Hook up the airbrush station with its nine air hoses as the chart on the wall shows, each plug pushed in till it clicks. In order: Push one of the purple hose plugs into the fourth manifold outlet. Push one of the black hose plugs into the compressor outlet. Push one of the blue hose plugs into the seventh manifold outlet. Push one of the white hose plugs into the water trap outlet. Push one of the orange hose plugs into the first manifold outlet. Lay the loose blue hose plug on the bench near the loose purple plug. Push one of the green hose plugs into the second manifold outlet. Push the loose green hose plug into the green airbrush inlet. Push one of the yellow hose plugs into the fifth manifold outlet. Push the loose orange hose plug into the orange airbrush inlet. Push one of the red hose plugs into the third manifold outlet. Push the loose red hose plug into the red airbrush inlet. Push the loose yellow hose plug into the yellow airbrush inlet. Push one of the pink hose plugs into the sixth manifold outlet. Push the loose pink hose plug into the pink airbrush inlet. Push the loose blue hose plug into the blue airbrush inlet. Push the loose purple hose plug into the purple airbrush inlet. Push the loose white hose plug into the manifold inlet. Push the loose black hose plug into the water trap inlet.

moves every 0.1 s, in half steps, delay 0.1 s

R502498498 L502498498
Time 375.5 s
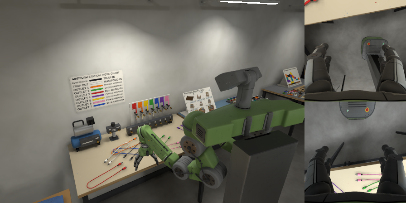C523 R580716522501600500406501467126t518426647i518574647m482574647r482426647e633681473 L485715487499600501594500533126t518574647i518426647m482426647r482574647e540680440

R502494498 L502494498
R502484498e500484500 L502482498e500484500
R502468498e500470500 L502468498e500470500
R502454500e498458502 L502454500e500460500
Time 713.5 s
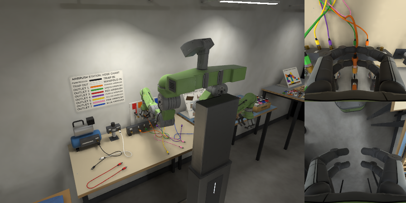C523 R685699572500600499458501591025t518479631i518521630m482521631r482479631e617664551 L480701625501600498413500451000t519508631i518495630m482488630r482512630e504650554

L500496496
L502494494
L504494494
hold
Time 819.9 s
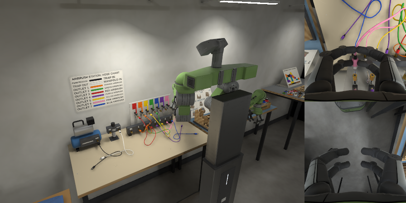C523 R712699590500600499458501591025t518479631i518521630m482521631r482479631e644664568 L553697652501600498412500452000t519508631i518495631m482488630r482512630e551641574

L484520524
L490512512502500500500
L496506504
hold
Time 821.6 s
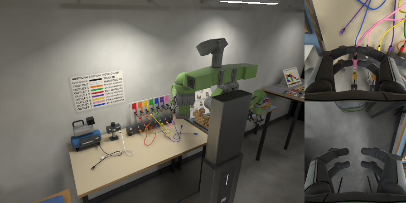C523 R712699590500600499458501591025t518479631i518521630m482521631r482479631e644664568 L550701658501600499413500451000t519508631i518495631m482488630r482512630e550641580

L494496506
L494496508
L492498510
L492498510
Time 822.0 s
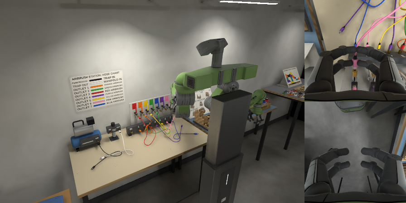C523 R712699590500600499458501591025t518479631i518521630m482521631r482479631e644664568 L549700660501600499413500451000t519508631i518495631m482488630r482512630e550639583

L492498510
L492496512
L490496514e496498514
L490496516e496500514
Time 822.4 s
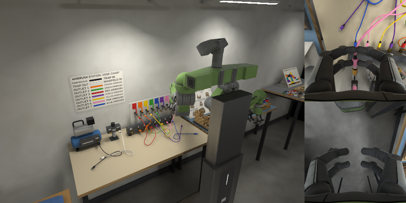C523 R712699589500600499458501591025t518479631i518521630m482521631r482479631e644664568 L548701662501600498413500451000t519508631i518495631m482488630r482512630e549638586

Re500498500 L490496516e498502510
hold
hold
hold
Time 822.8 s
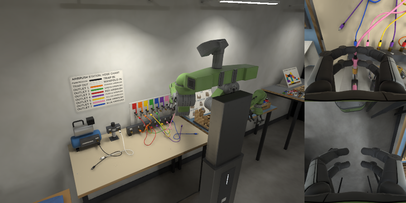C523 R712699589500600499458501591025t518479631i518521630m482521631r482479631e644663568 L548701663501600498413500451000t519508631i518495631m482488630r482512630e549639587

L494494506
L496494502
L500494498
L502494494
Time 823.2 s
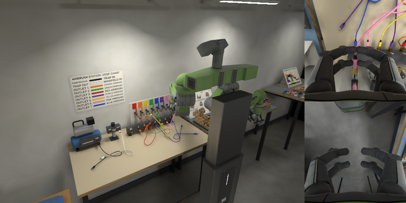C523 R712699590500600499458501591025t518479631i518521630m482521631r482479631e644663568 L548701663501600499413500451000t519508631i518495631m482488630r482512630e549639586

L502494492
hold
hold
L500496494
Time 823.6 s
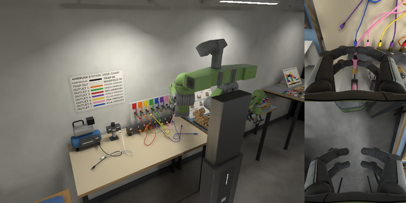C523 R712699590500600498458502591025t518479631i518521630m482521631r482479631e644663568 L548701663501600499413500451000t519508631i518495631m482488630r482512630e549640585

hold
hold
hold
Lr500474480
Lt500486488i500521483m500521485r500479485
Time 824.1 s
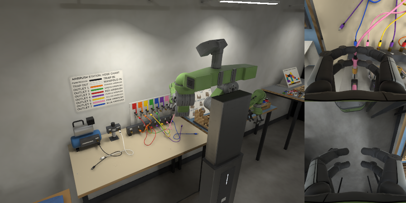C523 R712699590500600498458502591025t518479631i518521630m482521631r482479631e644663568 L548701663501600498413500451000t519508631i518495631m482488630r482512630e549639585

L502496494t500498495i500504494m500507494r500493494
Lt500510499i500488499m500494499r500506499
Lt500512500i500484500m500491500r500509500
Lt500512501i500482501m500490501r500510501
Lt500506500i500490501m500494501
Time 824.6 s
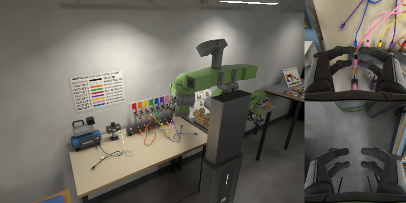C523 R712699590500600499458501591025t518479631i518521630m482521631r482479631e644663568 L548700662501600499413500451017t518518631i518485630m482483630r482517630e549639585

Lt500501500i500497501m500498501r500502501
hold
Lr500499500
Li500501500
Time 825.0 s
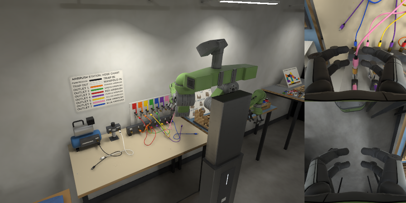C523 R712699590500600499458502591025t518479631i518521630m482521631r482479631e644663568 L548700662501600499413500451026t518521631i518479631m482479631r482521631e549639585

hold
L500498498
L498496498
L498494498
L502484492
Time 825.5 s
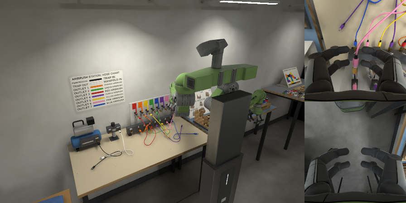C523 R712699590500600499458501591025t518479631i518521630m482521631r482479631e644663568 L548700663501600499413500451026t518521631i518479631m482479631r482521631e549639585

L506472486
L513464474500506500500
L521458462500512500500
L527468449500532500500
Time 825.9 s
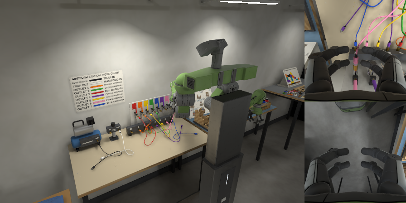C523 R712699590500600498458502591025t518479631i518521630m482521631r482479631e644663568 L550694659501600499412500453026t518521631i518479631m482479631r482521631e550638583

L533484439498554500500
L539506435498574500500
L541522435498586500500
L543534435498592500500
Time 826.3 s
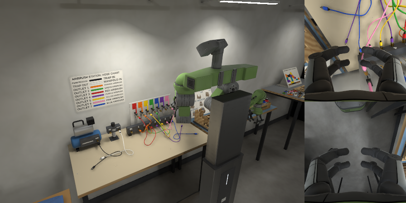C523 R712699590500600499458502591025t518479631i518521630m482521631r482479631e644663568 L558692647500600500400500495025t518521631i518479631m482479631r482521631e553643572

L543538437498594500500
Re500498500 L541540437498594500500e513554452
L539542439498592500500
L537550443498590500500
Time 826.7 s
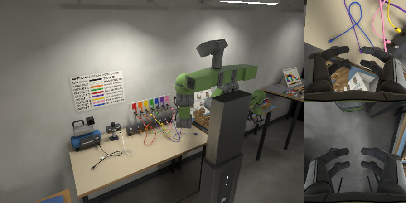C523 R712699590500600499458501591025t518479631i518521630m482521631r482479631e644663568 L568702632499600499426500567025t518521631i518479631m482479631r482521631e556657557

L537554447498592500500
L533556449498590500500
L531554453500584500500
L525544462500566498500
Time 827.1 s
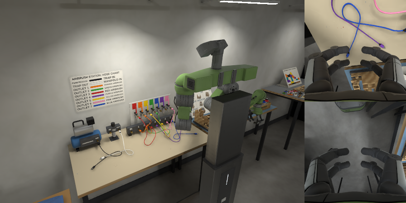C523 R712699590500600499458501591025t518479631i518521630m482521631r482479631e644663568 L575712623498600500476500597025t518521631i518479631m482479631r482521631e557665550

L514530476500544498500
L506514488500522500500
L502504494500508500500
hold
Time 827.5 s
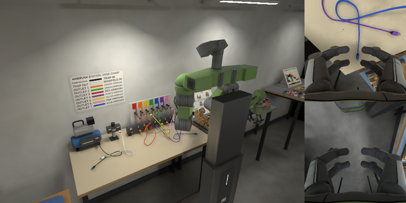C523 R712699590500600499458501591025t518479631i518521630m482521631r482479631e644663568 L578718619498600500504500600025t518521631i518479631m482479631r482521631e558670545

L498500498
hold
B499494500
B495482500
B491470500
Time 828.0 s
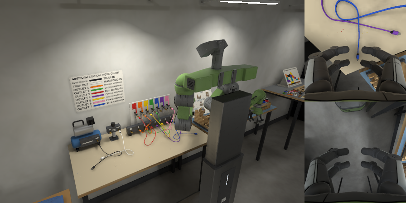C523 R712699590501600499458501591025t518479631i518521630m482521631r482479631e645663569 L578718619499600500505500600025t518521631i518479631m482479631r482521631e558670546

B490465500
B491467500
B493478500
hold
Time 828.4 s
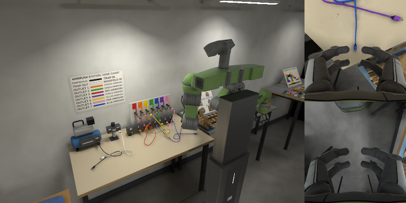C523 R729700594500600498458501591025t518479631i518521630m482521631r482479631e660663572 L595718623498600500505500600025t518521631i518479631m482479631r482521631e574670549

hold
hold
hold
hold
